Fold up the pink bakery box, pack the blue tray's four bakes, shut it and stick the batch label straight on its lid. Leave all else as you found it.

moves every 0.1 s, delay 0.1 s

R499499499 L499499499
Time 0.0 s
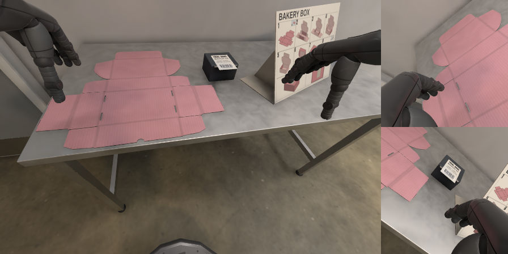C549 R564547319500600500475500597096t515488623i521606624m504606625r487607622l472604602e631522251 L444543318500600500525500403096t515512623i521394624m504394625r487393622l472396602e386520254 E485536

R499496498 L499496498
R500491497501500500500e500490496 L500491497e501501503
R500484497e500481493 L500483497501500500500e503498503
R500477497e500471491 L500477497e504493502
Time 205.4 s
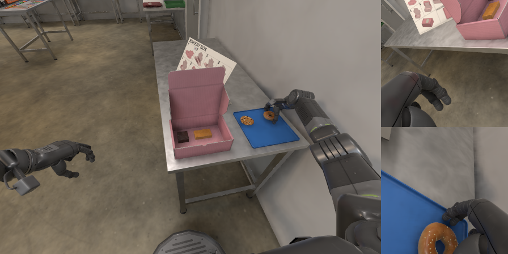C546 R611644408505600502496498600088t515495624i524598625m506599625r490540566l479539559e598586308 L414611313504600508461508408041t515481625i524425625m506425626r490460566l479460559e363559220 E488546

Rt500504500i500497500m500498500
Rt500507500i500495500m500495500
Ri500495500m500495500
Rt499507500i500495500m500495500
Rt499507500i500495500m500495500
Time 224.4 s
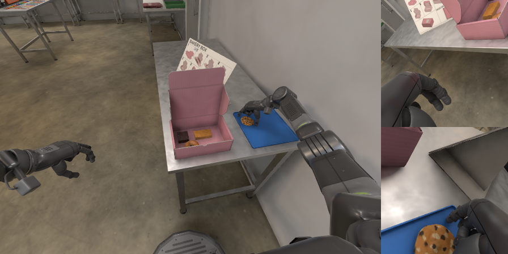C546 R578645402500600500427500568063t515494624i515599625m506544574r490540566l478539559e591587312 L414611313504600508461508408041t515481625i524425625m506425626r490460566l479460559e363560220 E488546

R500504499
R500505499
hold
Rt500504500i501496500
Rt500506500i500495500
Ri500494500
Rt500508501i500492501
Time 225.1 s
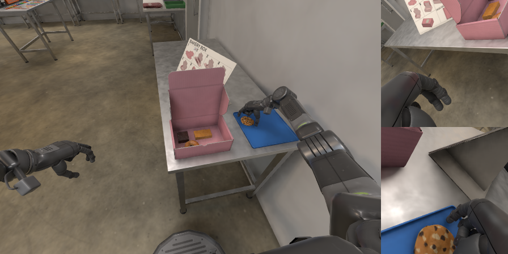C546 R577645402500600500427500568060t515495624i514596625m506544574r490540566l478539559e591587312 L414611313504600508461509408041t515481625i524425625m506425626r490460566l479460559e363560220 E488546

Rt500508501i500492501
R501505499t500508501i500492501
Ri501492501
Rt500508501i501492501
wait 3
Rt500507500i500494500
hold
Rt500507500i500494500
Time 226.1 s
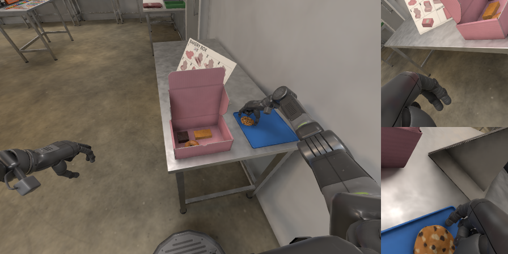C546 R577645402500600500427499568054t514499624i514592625m506544574r490540566l478539559e591587312 L414611313504600508461509408041t515481625i524425625m506425626r490460566l479460559e363560220 E488546

Rt501508501i501493501
Ri501493501
Rt501508501
Rt500507500
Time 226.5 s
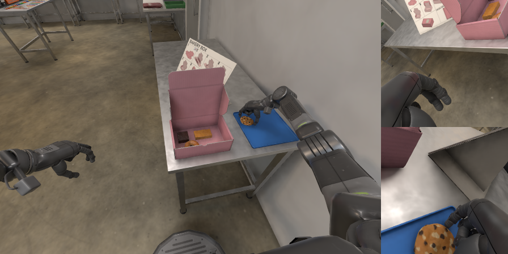C546 R578644402500600501427499568050t515502624i515589625m506544574r490540566l478539559e591587312 L414611313504600508461509408041t515481625i524425625m506425626r490460566l479460559e363560220 E488546

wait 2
Rt500502500i500499500
Rt501506501i501495501
Rt501511500i501490500m500500497r500500498l501501498
Rt501514500i501487500r500500497
Rm500500497l501500497
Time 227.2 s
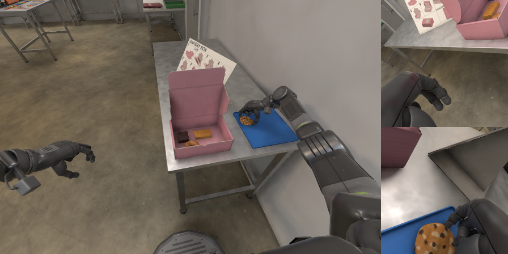C546 R578644402500600501427499568046t515505624i515588625m506544572r490540565l479539558e591587312 L414611313504600508461509408041t515481625i524425625m506425626r490460566l479460559e363560220 E488546

Rt501514500i501487500m500500497r500500497l500500498
Rm500500497r500500497l500500498
hold
Rm500500497r500500497l500501498
hold
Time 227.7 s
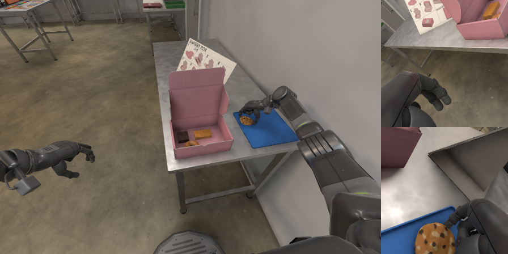C546 R578644402500600501427499568045t515505624i515587625m506544567r491540560l479540554e591587312 L414611313504600508461509408041t515481625i524425625m506425626r490460566l479460559e363560220 E488546

R501505499t500507500i500494500m500500499r500500499l500500499
R501501499t499500500i500500501m500500502r500500501l500499501
R501499499t500499500i500501500r500500502
R501498499t500498500i500502500
R500498499t500497500i500502500
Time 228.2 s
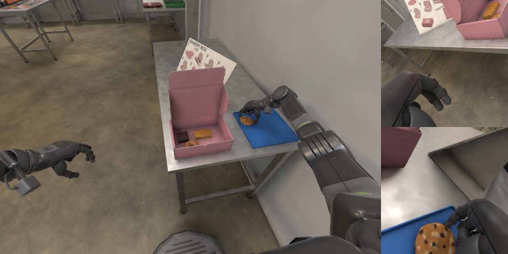C546 R578644401500600500427500568047t515504624i515589626m506544568r491540561l478540555e591587311 L414611313504600508461508408041t515481625i524425625m506425626r490460566l479460559e363560220 E488546

Rt500497500i500503500
Rt500492500i500508500m500500502r500500502l500500502
Rt500492500m500500504
R500501499t500495500m500500504l501499502
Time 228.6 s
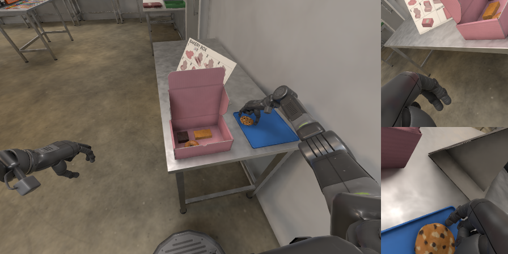C546 R577644401500600500427500568056t515498624i514595626m506544570r491540562l478539556e592587311 L414611313504600508461508408041t515481625i524425625m506425626r490460566l479460559e363560220 E488546

R500506499m500500503r499500502l500500502
R500507499i501501500m500500502l500500502
Rt501500500r500500502l500500502
Rr500500502
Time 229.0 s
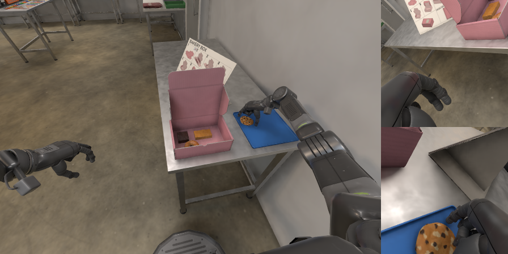C546 R578645402500600500427500568061t514495624i515598626m506544574r490540564l478539559e591587312 L414611313504600508461509408041t515481625i524425625m506425626r490460566l479460559e363560220 E488546

hold
Rt501501501
R500505499t500505501i500498500
Rt500506501i500496500
Rt500505500
Ri500494500
Rt500506500i500493500
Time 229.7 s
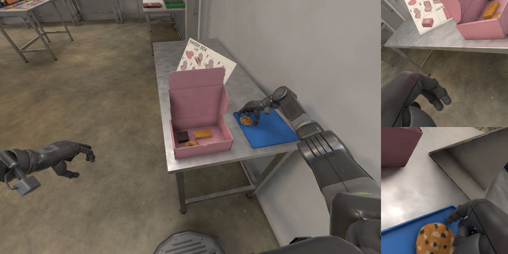C546 R577645402500600500427500568061t514495624i515597625m506544574r490540566l479539560e591587312 L414611313504600508461509408041t515481625i524425625m506425626r490460566l479460559e363560220 E488546

Rt500507501
R501505499t501508501i501492501
Rt501508501i501491501
hold
Rt500507501
Rt500507500i500493500
hold
Rt500507500i500493500
Rt500508501i500492501
hold
Rt500507501
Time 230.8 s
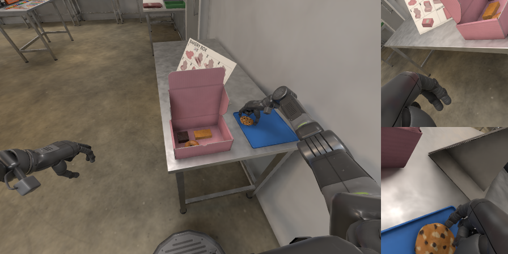C546 R577644402500600500427499568049t515502624i514588625m506544574r490540566l479539560e591587312 L414611313504600508461509408041t515481625i524425625m506425626r490460566l479460559e363560220 E488546

Rt501502500
Rt501505500i501496500
Rt501510500i501492500m500500498r500501498l500501498
Rt501514501i502488500m500500497r500500497l501500497
Ri501488500m500500497l501501497
Rt500514500i501487499m500500497r500500497l501501497
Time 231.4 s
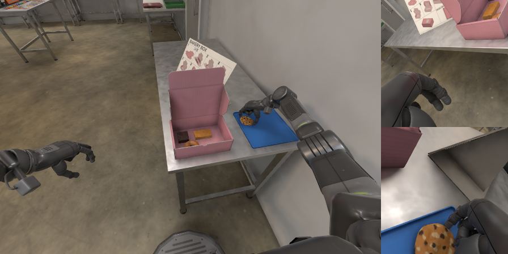C546 R578644402500600501427499568046t515504624i515586625m506544571r490540563l479539557e591587312 L414611313504600508461509408041t515481625i524425625m506425626r490460566l479460559e363560220 E488546

Ri501487500m500500497r500500497
hold
Rt501513500m500500497r500500497l500500498
hold
R501506498m500500497r500501497l500500498
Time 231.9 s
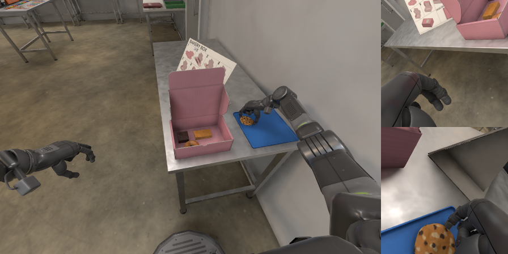C546 R578644402500600501427499568045t515504624i515586625m506544568r490540560l479540555e591587312 L414611313504600508461509408041t515481625i524425625m506425626r490460566l479460559e363560220 E488546

R501505498
R502503498m500500497l500501498
R502502498
R502500497m500501498r500501499
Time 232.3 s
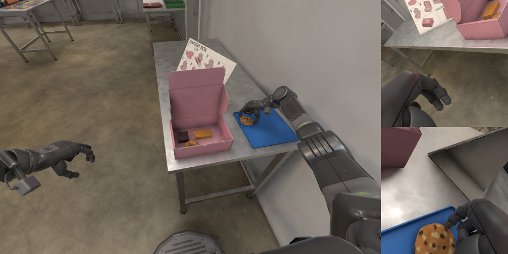C546 R578644402500600500427499568045t515505624i515586626m506544564r490541557l478541552e592587311 L414611313504600508461508408041t515481625i524425625m506425626r490460566l479460559e363560220 E488546

R502499497
R502497498
R502496498i501487499r499501499
R502495498
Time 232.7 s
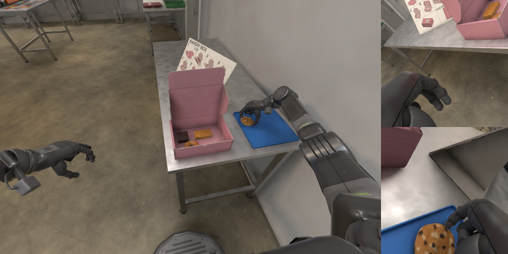C546 R578644401500600500427500568045t515505624i515586626m506545563r490542557l478541551e592587311 L414611313504600508461508408041t515481625i524425625m506425626r490460566l479460559e363560220 E488546

R502497498t501510500i500490499
R502499498t500509500i500491500m500500501r500501500
R502499498t501511499i501490499
R502498498t501512499i501489499
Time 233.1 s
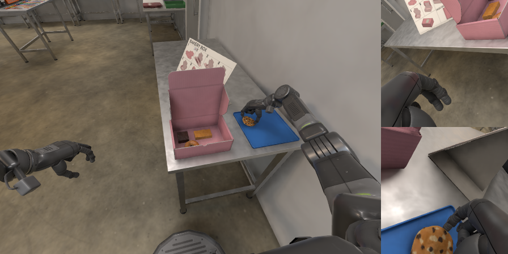C546 R579642400500600500427500568039t515509625i515581625m506545563r490542556l478541551e593587310 L414611313504600508461508408041t515481625i524425625m506425626r490460566l479460559e363560220 E488546

R503498497t501511499i501489499
Rt501511499i501488499
Rt501510499i501488499m500500499
Rt501510499i501489498
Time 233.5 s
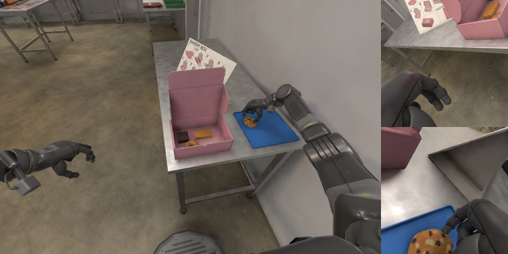C546 R579641400500600500427500568026t515519624i516574625m506545564r490543556l478541551e594587310 L414611313504600508461508408041t515481625i524425625m506425626r490460566l479460559e363560220 E488546

Rt501510499i501488498
Rt500510499
Ri501488498
R502502498
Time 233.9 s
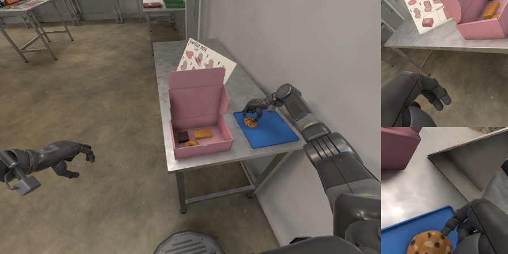C546 R579641400500600500427500568022t515521624i515572625m506545563r490543556l478541551e595587310 L414611313504600508461508408041t515481625i524425625m506425626r490460566l479460559e363560220 E488546

R502501498
R502500498t501510499i501488498
R502499498
R501496499t500507499i500493499
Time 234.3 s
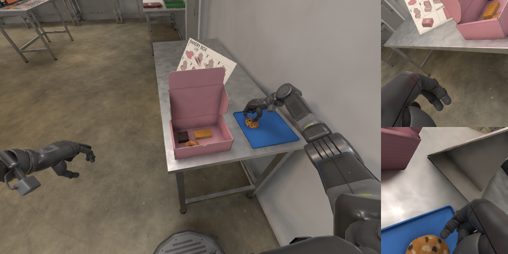C546 R580641399500600500427501568011t515528623i516563624m506545563r490543556l478541551e595587309 L414611313504600508461508408041t515481625i524425625m506425626r490460566l479460559e363560220 E488546

R500495499t500505499i500495499
R500496499t499498501i499503502m500499512r500497510l501498508
R500497499t499499502i499503503
Rt499499502i499502502
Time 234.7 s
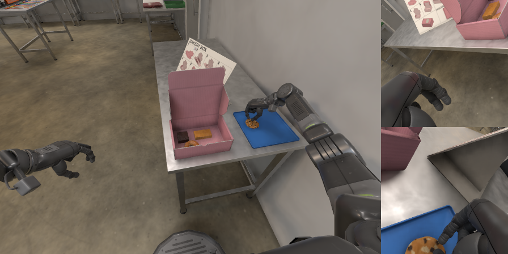C546 R580640399500600500427500568003t515533623i516559624m506543569r490541561l479540555e596587309 L414611313504600508461508408041t515481625i524425625m506425626r490460566l479460559e363560220 E488546

Rt500503501i500497501
Rt500505500i501494500
Rt500506500i501494500
R500498499t500505500i501493500
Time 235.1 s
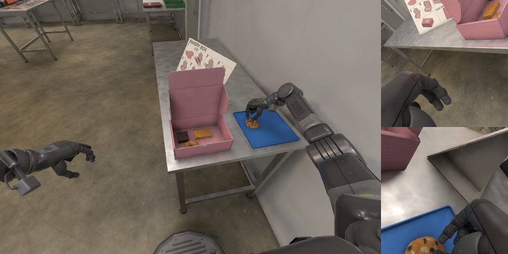C546 R580640399500600500427500568001t515534625i516558626m506544575r490540566l479539559e596587308 L414611313504600508461508408041t515481625i524425625m506425626r490460566l479460559e363560220 E488546

R499497499t500505500i501495499
R499496499t500505500
R500495499t500503499i500497499
R500495499t501507497i501492497m500500498r500500498l500500499
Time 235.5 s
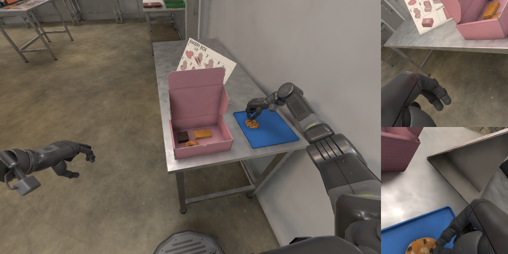C546 R579639399500600500427500568000t515540625i517552626m506544575r490540566l479539559e596587308 L414611313504600508461508408041t515481625i524425625m506425626r490460566l479460559e363560220 E488546

R500495499t501504498i501494498m500500497r500500497l500500497
R500494499m500500497r500500497
R501492499t500504499m500500497r500500497
R501490500m500500497r500501498l500501498
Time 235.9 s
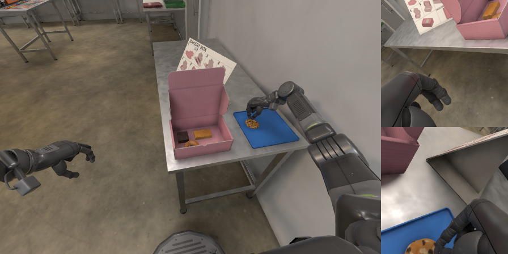C546 R579637399500600500427500568000t515540624i517551625m506544572r490540563l479539557e597586308 L414611313504600508461508408041t515481625i524425625m506425626r490460566l479460559e363560220 E488546

R500490500m500500497r500501498
R500493500t500504499i500496499
hold
R500499499
